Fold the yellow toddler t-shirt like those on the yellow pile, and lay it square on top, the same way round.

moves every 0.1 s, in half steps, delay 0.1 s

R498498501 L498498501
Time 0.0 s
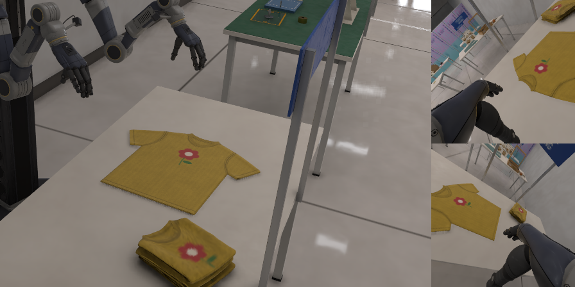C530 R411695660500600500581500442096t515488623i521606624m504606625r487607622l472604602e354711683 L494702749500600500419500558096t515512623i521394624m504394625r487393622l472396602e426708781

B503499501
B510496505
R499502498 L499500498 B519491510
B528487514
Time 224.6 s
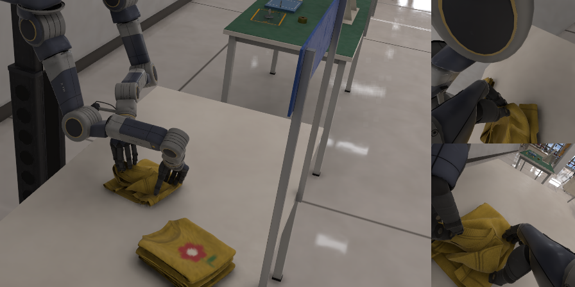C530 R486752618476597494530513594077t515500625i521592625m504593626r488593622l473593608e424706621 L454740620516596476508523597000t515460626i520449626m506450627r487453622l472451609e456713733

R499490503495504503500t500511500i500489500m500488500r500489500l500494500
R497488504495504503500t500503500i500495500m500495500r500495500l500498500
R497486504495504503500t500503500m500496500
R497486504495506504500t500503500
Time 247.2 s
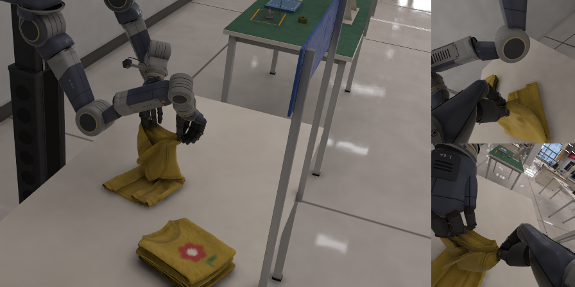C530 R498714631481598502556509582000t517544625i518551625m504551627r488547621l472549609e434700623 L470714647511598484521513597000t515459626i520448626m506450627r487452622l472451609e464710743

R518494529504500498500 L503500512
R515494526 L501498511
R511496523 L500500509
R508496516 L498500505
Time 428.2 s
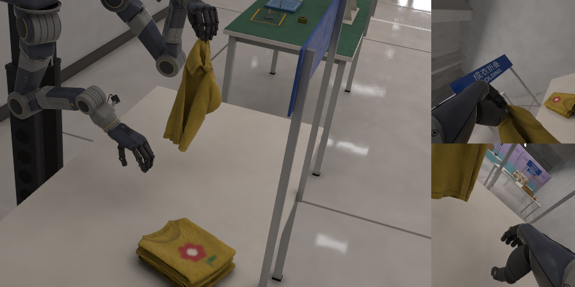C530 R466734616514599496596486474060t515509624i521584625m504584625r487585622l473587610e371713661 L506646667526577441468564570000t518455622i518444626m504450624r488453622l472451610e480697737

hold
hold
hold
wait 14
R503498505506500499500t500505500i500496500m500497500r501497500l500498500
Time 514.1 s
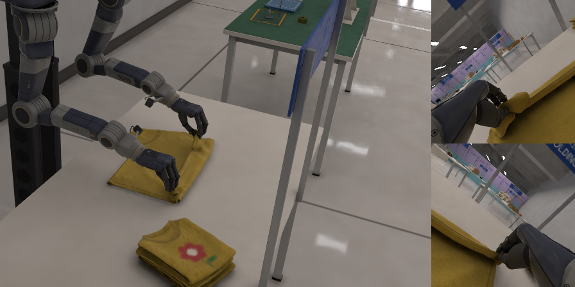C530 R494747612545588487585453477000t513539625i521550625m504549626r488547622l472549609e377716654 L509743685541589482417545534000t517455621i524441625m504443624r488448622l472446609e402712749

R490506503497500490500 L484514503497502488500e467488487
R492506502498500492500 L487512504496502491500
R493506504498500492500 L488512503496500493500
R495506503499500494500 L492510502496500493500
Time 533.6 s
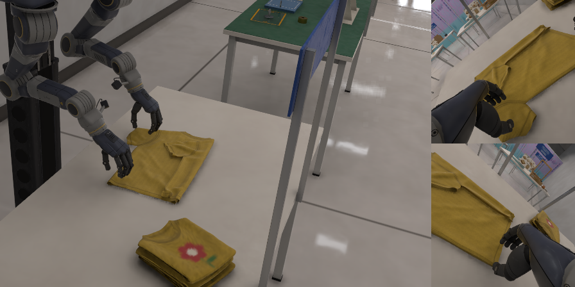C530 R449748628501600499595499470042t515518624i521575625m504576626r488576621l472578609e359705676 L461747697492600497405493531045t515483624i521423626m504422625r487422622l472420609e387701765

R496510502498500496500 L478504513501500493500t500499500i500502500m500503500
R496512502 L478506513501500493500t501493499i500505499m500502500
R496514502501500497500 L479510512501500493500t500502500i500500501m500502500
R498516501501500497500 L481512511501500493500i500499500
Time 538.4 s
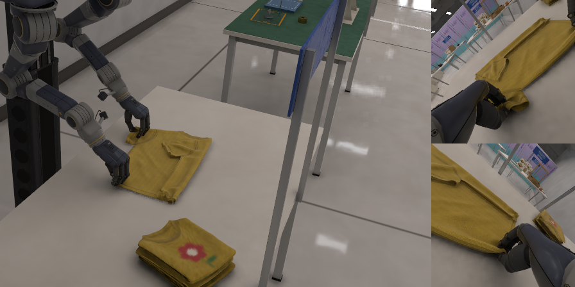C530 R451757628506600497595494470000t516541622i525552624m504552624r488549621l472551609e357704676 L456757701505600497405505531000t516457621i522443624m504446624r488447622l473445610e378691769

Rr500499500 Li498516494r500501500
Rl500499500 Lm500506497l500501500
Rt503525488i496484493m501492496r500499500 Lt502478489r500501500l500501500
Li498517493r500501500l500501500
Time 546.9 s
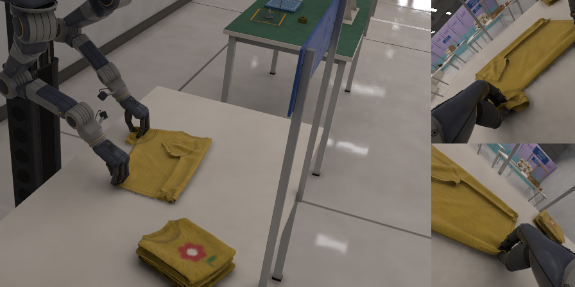C530 R451757628505600497595494470000t513541623i520552626m505552626r488547621l472549609e357704676 L456757701504600497405505531000t516457622i522443625m504446624r488449622l472447610e378691769

R499496498m500489495 L504486500m501507497l500501500
R499492498 L504482498
R500490500 L505480497t503477489
R502488499 L507478496r500501500
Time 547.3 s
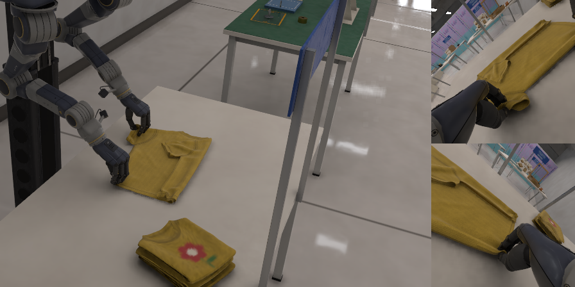C530 R450755627505600497595494470000t513541623i520552626m504552626r488547621l472549609e358704676 L457753701504600498405505531000t516457622i522443625m504446624r488449622l472448610e379691770

R501488497 L511476495
R501488497 L513476496i498518493
R505486497502500504500 L516472497499500503500
R507486496503500505500 L520470495501500506500
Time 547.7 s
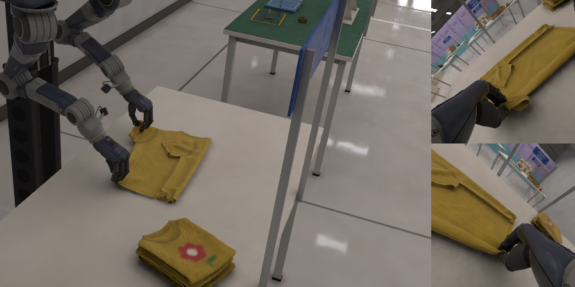C530 R451752627504600498595495470000t513541623i520552626m504552626r488547621l472549609e359705675 L460747700504600497405504531000t516457622i522443626m504446624r488450622l472448610e381694769

R509488496501500506500 L527470491504500507500
R512488497502500508500 L531470491504500507500
R513488496502500508500 L533474490502500508500
R513490496504500507500 L538476490502500508500
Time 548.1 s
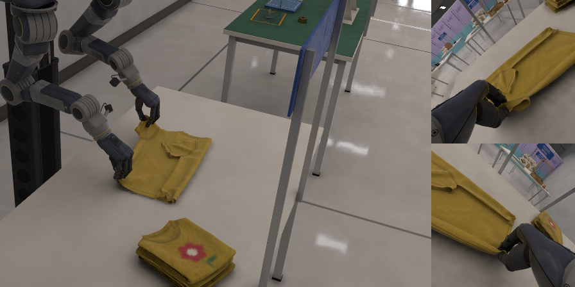C530 R453750626499600499595501470000t513541623i520552626m504552626r488547621l472549609e363708671 L466741698498600499405498531000t516457622i522443626m504446624r488450622l472448610e389702763

R515492495504500509500 L539478490503500510500
R515492495503500512500 L539480490503500510500
R515492495503500510500 L539484488503500510500
R513494496503500510500 L537488489503500510500
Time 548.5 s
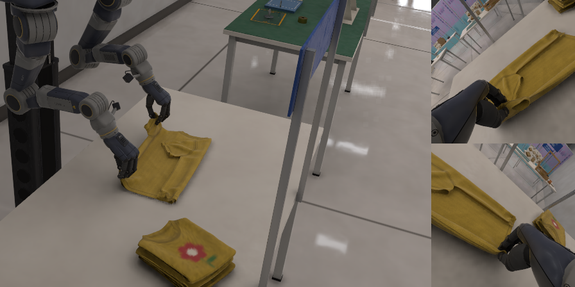C530 R457748625491600502595509470000t513541623i520552626m504552626r488547621l472549609e369713663 L475737696490600501405491531000t516457622i522443626m504446624r488450622l472448610e402712754

R513496496503500510500 L533494490504500509500
R512498497503500510500 L532500493504500509500
R510500497502500508500 L528502493502500508500
R508500498501500506500 L523502493501500506500t503476488
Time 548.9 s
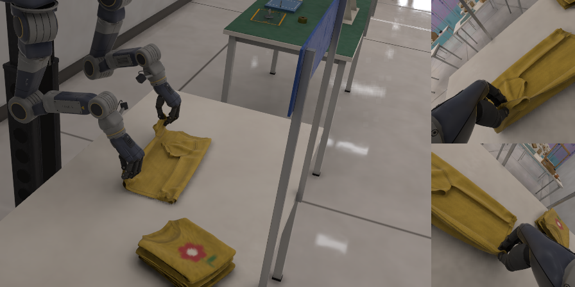C530 R459748624484599504594516470000t513541623i520552626m504552626r488547621l472549609e374715656 L482736693483599504406483530000t516457622i522443626m504446624r488450622l472448610e415716748

R506500499503500505500 L520502495501500506500
R506498499503500505500 L516504497501500506500
R506500499503498505500 L513504496502500504500r500501500l500501500
R506500499500498504500 L510504497502500504500
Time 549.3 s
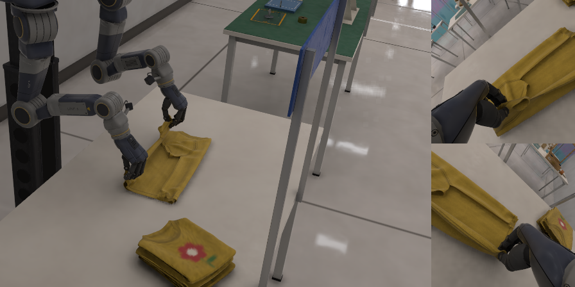C530 R461748624480598506593521471000t513541623i520552626m504552626r488547621l472549609e378716651 L486737692479598505407479530000t516457622i522443626m504446624r488450622l472448610e421717746

hold
hold
hold
hold
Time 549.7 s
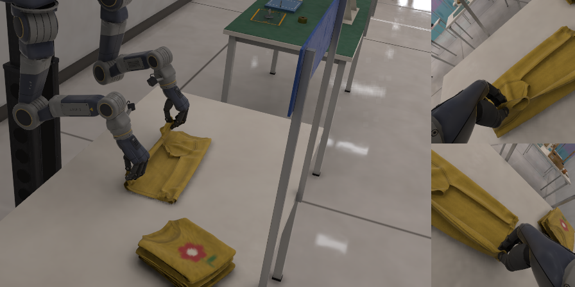C530 R461748624479598505593522471000t513541623i520552626m504552626r488547621l472549609e378716650 L486738692478597506407477530000t516457622i522443626m504446624r488451622l472449610e423717745

hold
hold
hold
hold
L498500501
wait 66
L500500500
R500500500501500502500 L504500498501500502500
R502500499502500504500 L508502498502500504500
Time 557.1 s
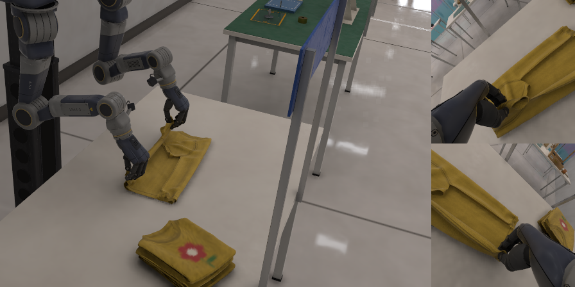C530 R461748623479598505593522471000t513541623i520552626m504552626r488547621l472549609e379717650 L487738692478597506407477530000t516457622i522443626m504446624r488451622l472449610e423717745

R504502500503500505500 L513506496501500506500
R504504500502500508500 L516508497502500508500
R506504499502500508500 L518510496504500507500m500507497
R506504499504500507500 L518512496504500507500
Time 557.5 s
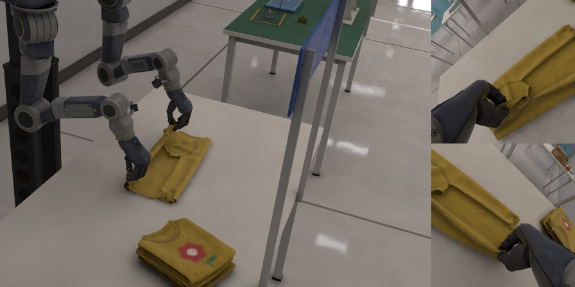C530 R462748623474596507592527471000t513541623i520553626m504552626r488547621l472549609e382717646 L490739691473596507409472530000t516457622i522443626m504446624r488451622l472449610e429717743

R506504499504500509500 L518512496503500510500
R508504498503500510500 L518512496503500510500i498519492m501507497
R508506498503500510500 L520514495502500508500
R505506497503500510500 L518516496502498508500
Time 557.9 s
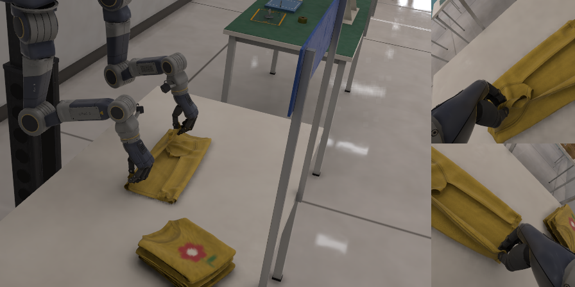C530 R464750623467594509590534472000t513541623i520553626m504552626r488547621l472549609e387717641 L494742690466594510411465529000t516457622i522443626m504447624r488451622l472449610e436717741

R505506497503500510500 L516516497503498510500
R505506497502500508500 L514516497503500510500
R504506500502500508500 L513516496502500508500
R504506500501500506500 L512514497501500506500
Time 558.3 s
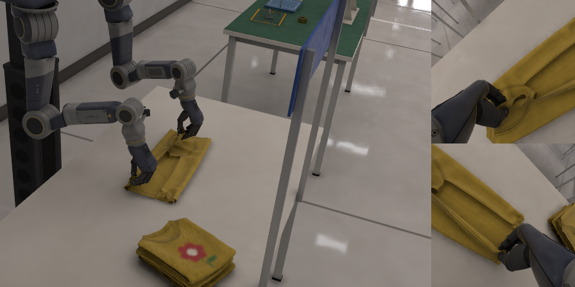C530 R465751622460591511587541473000t513541623i520553626m504552626r488547621l472549609e391717636 L498746689459591511414458528000t516457622i522443626m504447624r488451622l472449610e442716739

R504504498503500505500 L507512496502500504500
R502504499502500504500 L505510497502500504500
R500502500501500502500i500481491
hold
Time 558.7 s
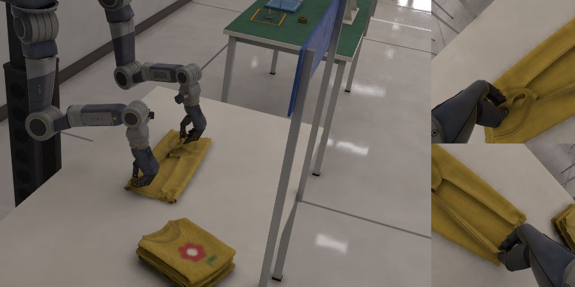C530 R466752622457589512585545473000t513541623i520553626m504552626r488547621l472549609e393716635 L500749688456589512415454527000t516457622i522443626m504447624r488451622l472449610e444715738

hold
hold
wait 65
R498498501499500498500 L503500501499500498500
R498496501498500496500 L506500499498500496500
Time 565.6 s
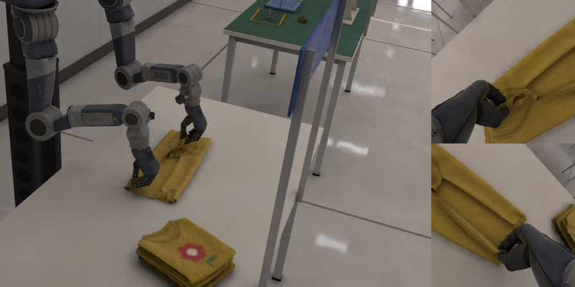C530 R466752622457589513585545473000t513542623i520553626m504552626r488547621l472549609e393716635 L500749688456589512415455527000t516457622i522443626m504447624r488451622l472449610e444715738

R498496501498500496500 L506498499498500496500
R498496501498500496500 L505498497500500496500
hold
hold
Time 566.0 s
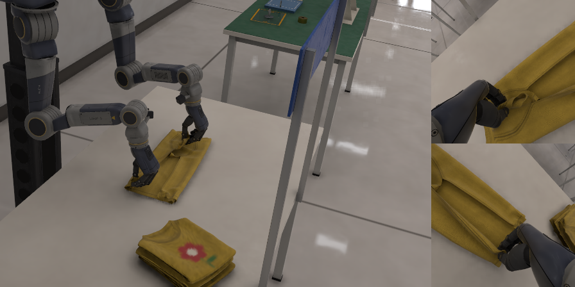C530 R466752622460591511587542473000t513542623i520553626m504552626r488547621l472549609e392716636 L501749687459590512414457527000t516457622i522443626m504447624r488451622l472449610e444715738

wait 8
Rt505523489i499484493m501492495r499502501l499502500 Lt502480491i498515494m500505498r500498500l500498500
Rt503505497i501500498m500505498r499508501l497511502 Lt501497498i499502498m500494500r500492500l499491501
Rt502483501i502516500m500515499r499527502l499525501 Lt500518502i499486500m500483501r499474502l499478501
Rt503476502i503520500m500518500r499529501l501526500 Lt500526502i500483500m500479501r500479501l500477500
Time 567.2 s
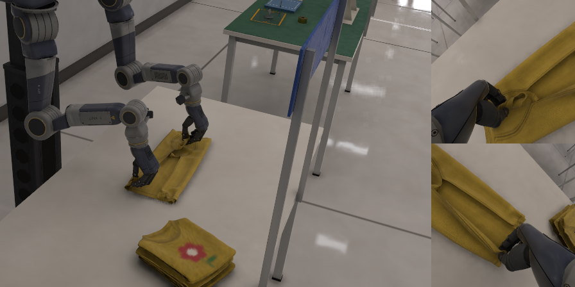C530 R466752622460591511587542473000t512542622i519555626m504556625r487552622l470555611e392716636 L501749687459590512414457527000t515457622i521442626m504444625r487446622l472444610e444715738

Rt502472502i501521499m500515500r501521500 Lt499528502i500480499m500482500r500481499l501483499
Rt500486501m500512500r501508498l502509498 Lt499514501i500490500m500491500l501491498
Ri500505500 Ll501496499
Rt500501500m500504500 Lt500499500
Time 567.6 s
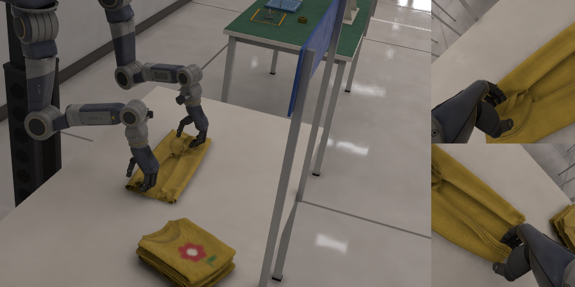C530 R466752622459591511587542473044t515516624i521577625m504574625r487577622l472578609e392716636 L501749687459590512414457527046t515484624i521423625m504424625r487424622l472423609e444715738

Li500501500
Ri500499500
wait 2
R497500499499500494500 L498498501497500495500
R497502499496500487500 L498500501496500487500
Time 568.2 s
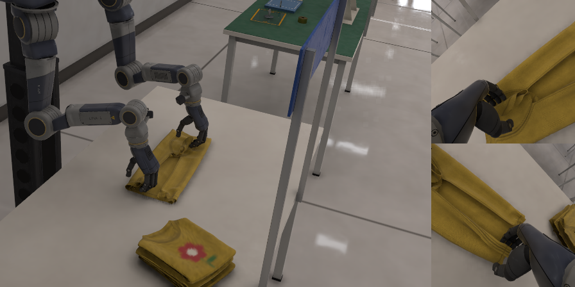C530 R466752622460591511587542473044t515517624i521576625m504577625r487577622l473579609e391717637 L501749687459591512414458527044t515483624i521424625m504423625r487423622l473421609e443715738

R498504501495500480500 L498500501495500480500
R498504501495500480500 L500500500494500478500
R497502499495500480500 L503502501494500478500
R500502500494500478500 L504502500495500480500
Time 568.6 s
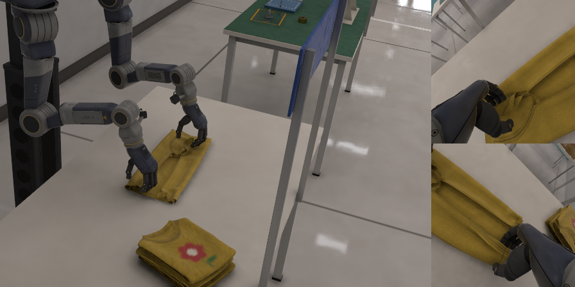C530 R467753621473596508592528471044t515517624i521576625m504577625r487577622l473579609e384717644 L502749687473596507409472529044t515483624i521424625m504423625r487423622l473421609e435717741

R501502502493500481500 L504500498493500481500
R500502500494500483500 L505502497494500483500
R500500500496500482500 L508502498497500484500
R503500501496500482500 L509502496497500484500
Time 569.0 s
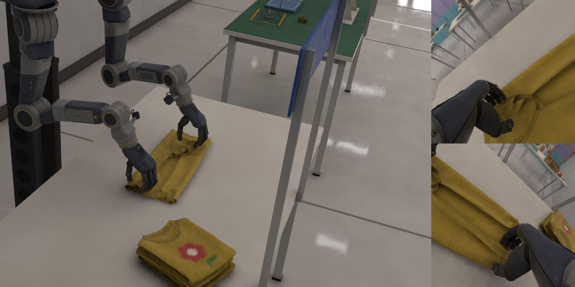C530 R468754621487599503595513470044t515517624i521576625m504577625r487577622l473579609e378716652 L504750686486599503406486530044t515483624i521424625m504423625r487423622l473421609e429717743

R503500501495500485500 L509502496494500483500
R504500498495500485500 L512502497494500483500
R504498498495500485500 L514500497495500485500
R506498499496500487500 L514498497497500488500
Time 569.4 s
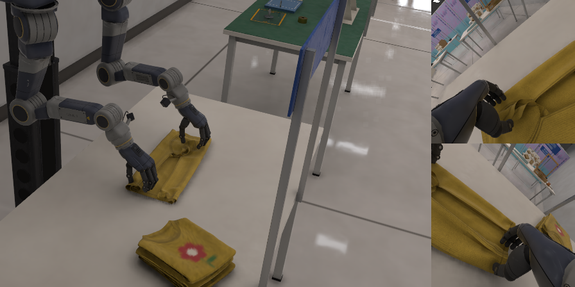C530 R469754621499600499595501470044t515517624i521576625m504577625r487577622l473579609e373715657 L507751685498600499405499530044t515483624i521424625m504423625r487423622l473421609e425717744

R510498497497500488500 L517498498497500490500
R512498497498500487500 L519500497497500490500
R514496497498500487500 L520500495497500488500
R514496497497500488500e502498508 L520498495497500488500
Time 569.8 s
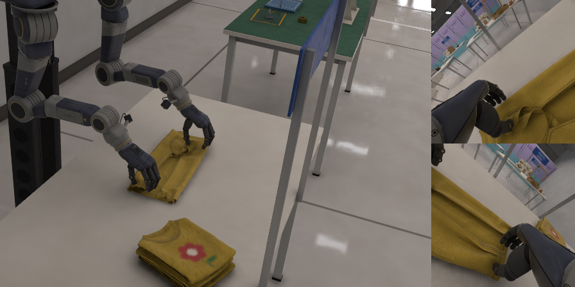C530 R472753620509600497595491470044t515517624i521576625m504577625r487577622l473579609e372714658 L512751684506600497405507530044t515483624i521424625m504423625r487423622l473421609e425717744

R516496497497500490500 L518498496497500490500
R515498495498500492500 L521500497499500494500
R515500495497500495500 L520500495498500496500
R515500495498500496500 L520500495497500495500
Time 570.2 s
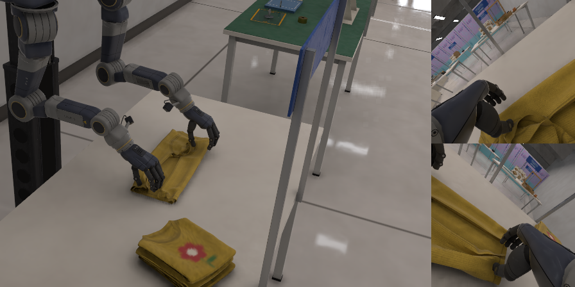C530 R476753619515599495594484471044t515517624i521576625m504577625r487577622l473579609e373715658 L517751683512599495406513530044t515483624i521424625m504423625r487423622l473421609e427717743

R515498495498500496500 L520500495
R516498497497500495500 L518498496500500496500
R516496497 L516498497500500496500
R515494495 L517494498
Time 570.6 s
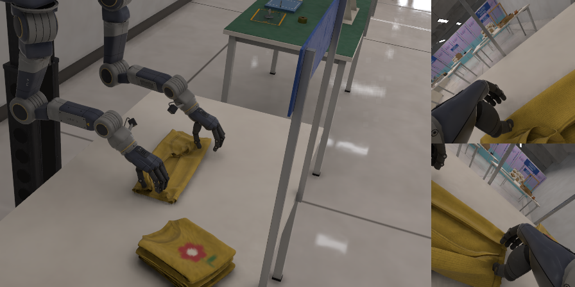C530 R480753617518598493594481471044t515517624i521576625m504577625r487577622l473579609e375715656 L521751681515599494406516530044t515483624i521424625m504423625r487423622l473421609e430717742

R513492496 L517490498
R513490498 L514488497
R509484500 L509484500
R505476502502500504500 L503478501499500503500
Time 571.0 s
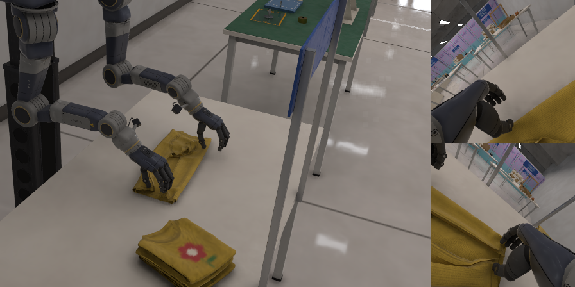C530 R484751616518598493594481471044t515517624i521576625m504577625r487577622l473579609e377716652 L525749681516599494406517530044t515483624i521424625m504423625r487423622l473421609e433717741

R504468505503500505500 L499470503500500504500
R505462506503500505500 L498462501502500504500
R503466505503500505500 L500468500502500504500
hold
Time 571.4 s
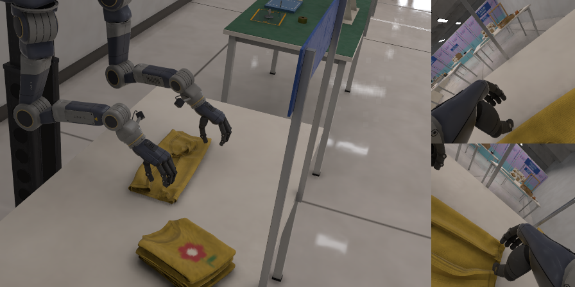C530 R485744617515599495594485471044t515517624i521576625m504577625r487577622l473579609e381717647 L526742681514599495406514530044t515483624i521424625m504423625r487423622l473421609e437717740

L498496501
R498498501
hold
hold
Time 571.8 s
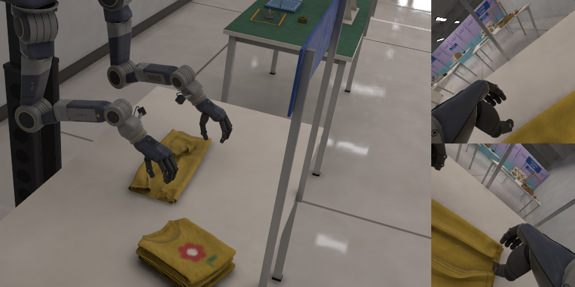C530 R485743617514599495595486471044t515517624i521576625m504577625r487577622l473579609e381717647 L525741681513599495406514530044t515483624i521424625m504423625r487423622l473421609e437717740

R501498506498496501500t500501500i500499500r500499500l500499500 L493498508500504500500t500499500r500501500l500501500
R504494513498490501500m500499500 L486496516500508500500t500495500i500503500m500501500
R506492517500488500500 L481494520500510500500t500499500i500501500m501500500
R507492519501486502500 L480494523500510500500m500501500
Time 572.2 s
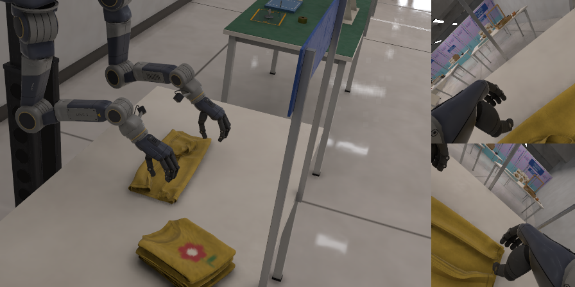C530 R486742620513599496596486476043t515518624i521575625m504576625r487576622l473578609e382717646 L523741684512599494407513535040t515480624i521425625m504424625r487424622l473422609e433717741

R509492522501484502500 L478496524500512500500
R511490523501482502500 L477496527501514502500
R512490525501482502500 L476494528501516502500
R512492530499480503500 L474494528501516502500
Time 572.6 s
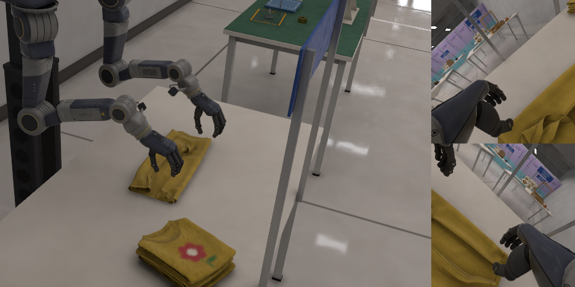C530 R489740625512599498599488489043t515518624i521575625m504576625r487576622l473578609e385717642 L518740689511599494411513545042t515481624i521425625m504424625r487424622l473422609e427717743

R514492533499478503500 L472496529501518502500
R515490535501476502500 L470496530501518502500
R517490539501476502500 L468496531501520502500
R517492543501474502500 L468496529501522502500
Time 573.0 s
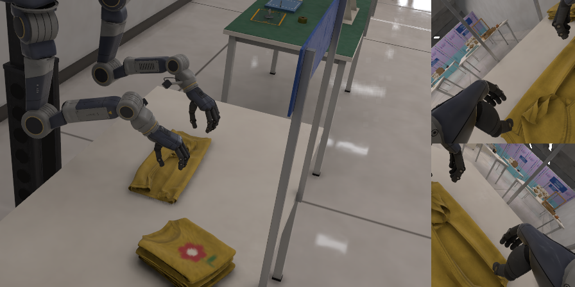C530 R493738633510599499599490507043t515518624i521575625m504576625r487576622l473578609e390717637 L512739696509599493419512557042t515481624i521425625m504424625r487424622l473422609e420717743

R518494545501474502500 L468498529501522502500
R519494548499472503500 L469500528501522502500
R523496551499472503500 L468500527501524502500
R525496555499472503500 L465502528501528502500
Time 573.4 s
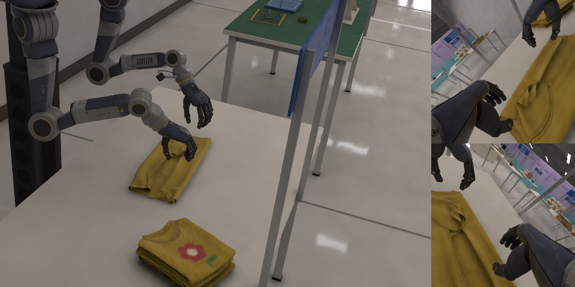C530 R497737643508600501596492528043t515518624i521575625m504576625r487576622l473578609e397715631 L505739702507599492430510571042t515481624i521425625m504424625r487424622l473422609e415716743

R525496561497470504500e552482466 L465504528503530501500
R526496563497470504500 L464504527503532501500
R527496565499470503500 L464504527501532502500
R528496566499468503500 L468506525501530502500
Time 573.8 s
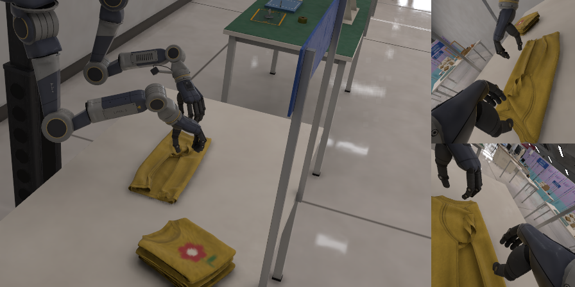C530 R504737657504600501587496549043t515518624i521575625m504576625r487576622l473578609e409711625 L498740708504600492449509585042t515481624i521425625m504424625r487424622l473422609e413716742

R528496566497468504500 L472508520501530502500
R525498565497470504500 L476508519504530503500
R521498565499472503500 L482506513504530503500
R518498565499474503500 L488506508501526502500
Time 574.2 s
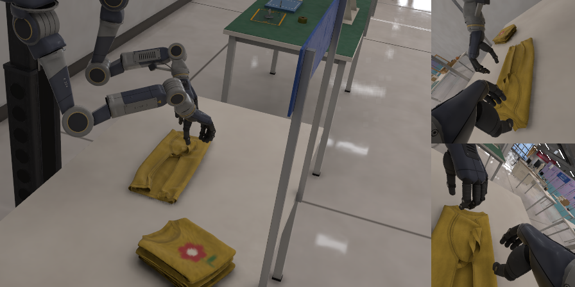C530 R510737671501600499573500569043t515518624i521575625m504576625r487576622l473578609e423704624 L493741712501600493470507595042t515481624i521425625m504424625r487424622l473422609e416716741

R516502565499478503500 L493508504500520500500
R516504565498480501500 L495508503501514502500
R514508565498480501500 L495506503503510501500
R513510563498482501500 L496506502502510499500
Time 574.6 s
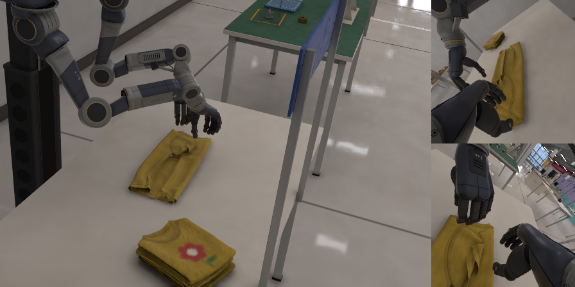C530 R514738686499600497560503580043t515518624i521575625m504576625r487576622l473578609e434698629 L492743713500600494481506598042t515481624i521425625m504424625r487424622l473422609e418716741

R510510557500482500500 L496508500500510500500
R508510552500482500500 L496508500500508500500
R506512544498484501500 L497508499500508500500
R505512538498484501500 L498506501500508500500
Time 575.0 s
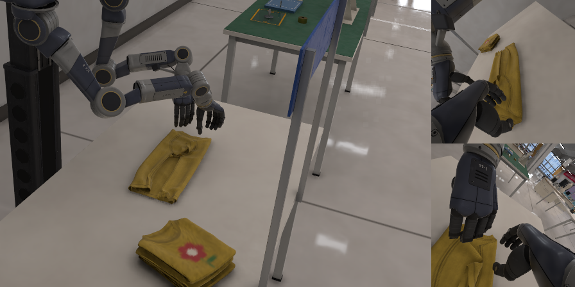C530 R517741697498600496549504587043t515518624i521575625m504576625r487576622l473578609e441693637 L491745713499600494488506599042t515481624i521425625m504424625r487424622l473422609e420717741

R502512530499488498500 L498506501502508499500
R500512522499492498500 L497506499502508499500
R500514518 L496506497500508500500
R501514515502496499500 L497506499500506500500
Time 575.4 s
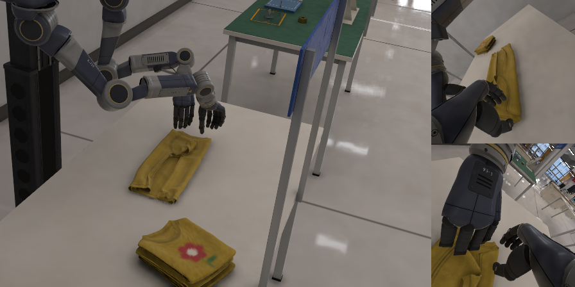C530 R518744703499600495543505590043t515518624i521575625m504576625r487576622l473578609e444690642 L491747713499600494495506600042t515481624i521425625m504424625r487424622l473422609e421717741

R500512513502496499500 L498506501500506500500
R498512510 L498504501
R496512506500498500500 L497502499502504499500
R497510504500496500500 L497502499502504499500
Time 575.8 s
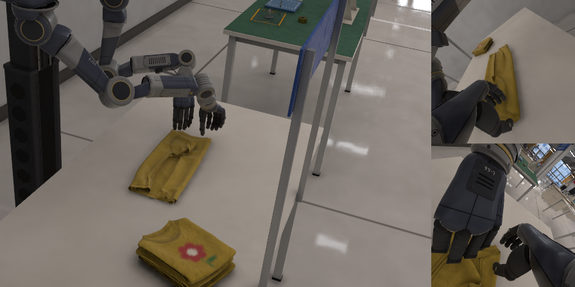C530 R518748706499600495541505591043t515518624i521575625m504576625r487576622l473578609e445689645 L491748714499600495498505600042t515481624i521425625m504424625r487424622l473422609e422717741

hold
L497500499
hold
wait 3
R496498500 L497498499
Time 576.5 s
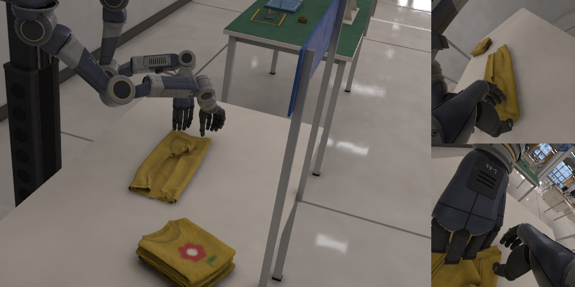C530 R518748706499600495539505592043t515518624i521575625m504576625r487576622l473578609e445689645 L491749714499600495499505600042t515481624i521425625m504424625r487424622l473422609e422717741

R495498498
hold
L496498497
hold
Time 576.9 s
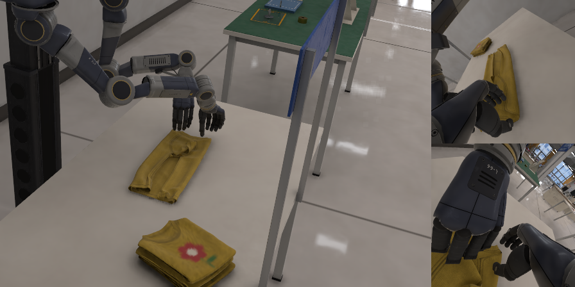C530 R518748706499600495539505592043t515518624i521575625m504576625r487576622l473578609e445689645 L491748714499600495499505600042t515481624i521425625m504424625r487424622l473422609e422717741

L497498499
R498500501 L498500501
R499502503 L498504501
R503506505 L498508501498500501500
R504510507498500501500 L498510501
